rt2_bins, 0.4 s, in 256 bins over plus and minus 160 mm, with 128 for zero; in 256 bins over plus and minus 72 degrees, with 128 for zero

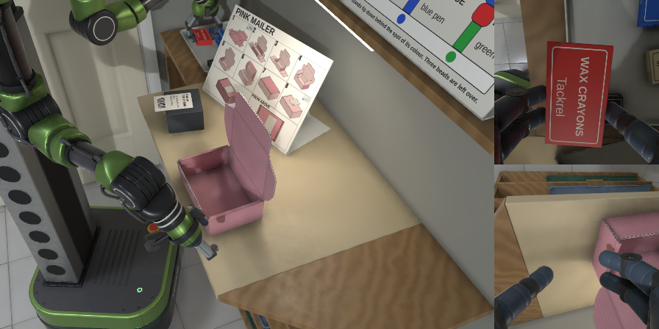R 436 -363 132, 30 43 -85, -55 81 21, 43, tips 0 -31 145, 12 29 146, -12 29 146. L 337 512 113, -12 6 -99, 95 29 -10, 50, tips 0 33 145, 12 -34 147, -12 -34 147. Base. Camera 542 -976 961, -2 71 -70, 100 4 1

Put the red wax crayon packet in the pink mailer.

0 128 128 128 128 128 128 168 128 128 128 128 128 128 128 128 128 121 53 161 118 137 111 184 128 128 128 128 128 128 128 128 128 128 128 128
